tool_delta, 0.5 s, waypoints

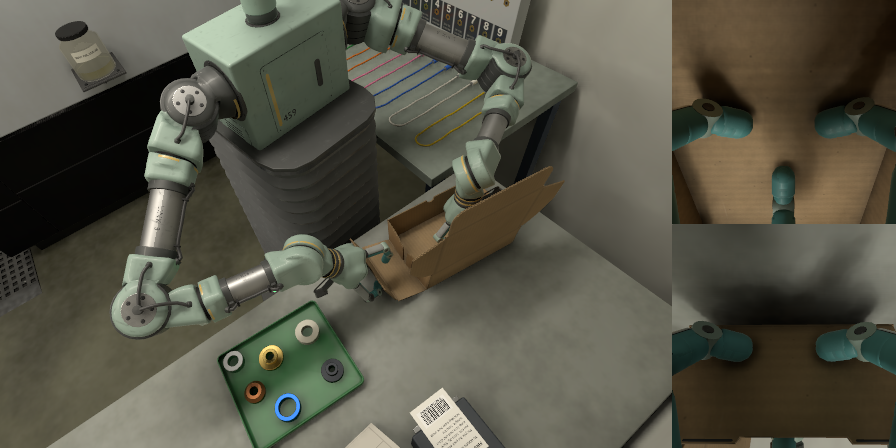R 3 814 459, 59 75 30, -5 -33 94, 49, tips 0 -32 133, 29 16 132, -28 16 133. L 209 866 568, 0 100 0, 84 0 -55, 48, tips 0 32 132, 28 -16 132, -27 -16 132. Base. Camera 869, -9 80 59, 99 12 0

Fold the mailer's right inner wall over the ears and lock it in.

R438536496500500500499t500500500i498500500m500500500 L501500504500500500501t500500500i500499502m499501502 B500500500
